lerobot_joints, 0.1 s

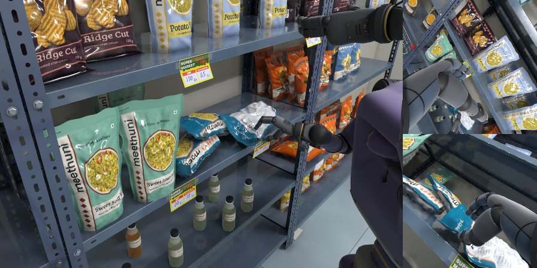R joints 13 30 -25 136 -45 -71 57, 506 -284 988, 76 -31 -57, 53 -22 82, 39, tips 17 13 105, 26 67 107, 7 67 107. L joints 104 26 -24 99 78 -83 123, 472 94 1452, 4 -100 -2, -95 -5 31, 83, tips 17 11 104, 26 -92 107, 7 -92 107. Torso joints 297. Camera 732 795 1547, 0 -89 -46, -100 0 -1
{"right_j1.pos": 13.0, "right_j2.pos": 29.7, "right_j3.pos": -25.1, "right_j4.pos": 136.4, "right_j5.pos": -45.1, "right_j6.pos": -71.1, "right_j7.pos": 56.8, "right_grip.pos": 48, "right_thumb_x.pos": 16.9, "right_thumb_y.pos": 12.6, "right_thumb_z.pos": 105.4, "right_index_x.pos": 26.3, "right_index_y.pos": 67.5, "right_index_z.pos": 106.7, "right_middle_x.pos": 7.2, "right_middle_y.pos": 67.5, "right_middle_z.pos": 106.7, "left_j1.pos": 104.2, "left_j2.pos": 25.6, "left_j3.pos": -24.4, "left_j4.pos": 98.9, "left_j5.pos": 77.7, "left_j6.pos": -83.4, "left_j7.pos": 122.5, "left_grip.pos": 100, "left_thumb_x.pos": 16.7, "left_thumb_y.pos": 10.8, "left_thumb_z.pos": 104.2, "left_index_x.pos": 26.3, "left_index_y.pos": -91.8, "left_index_z.pos": 106.6, "left_middle_x.pos": 7.2, "left_middle_y.pos": -91.8, "left_middle_z.pos": 106.6, "t1.pos": 297.4}

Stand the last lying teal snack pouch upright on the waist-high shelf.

{"right_j1.pos": 11.8, "right_j2.pos": 31.1, "right_j3.pos": -23.1, "right_j4.pos": 131.3, "right_j5.pos": -45.3, "right_j6.pos": -66.1, "right_j7.pos": 61.5, "right_grip.pos": 48, "right_thumb_x.pos": 17.0, "right_thumb_y.pos": 12.0, "right_thumb_z.pos": 106.1, "right_index_x.pos": 26.3, "right_index_y.pos": 67.7, "right_index_z.pos": 106.8, "right_middle_x.pos": 7.2, "right_middle_y.pos": 67.1, "right_middle_z.pos": 106.6, "left_j1.pos": 104.1, "left_j2.pos": 25.6, "left_j3.pos": -24.4, "left_j4.pos": 98.9, "left_j5.pos": 77.7, "left_j6.pos": -83.4, "left_j7.pos": 122.5, "left_grip.pos": 100, "left_thumb_x.pos": 16.7, "left_thumb_y.pos": 10.8, "left_thumb_z.pos": 104.2, "left_index_x.pos": 26.3, "left_index_y.pos": -91.7, "left_index_z.pos": 106.6, "left_middle_x.pos": 7.2, "left_middle_y.pos": -91.7, "left_middle_z.pos": 106.6, "t1.pos": 297.3}
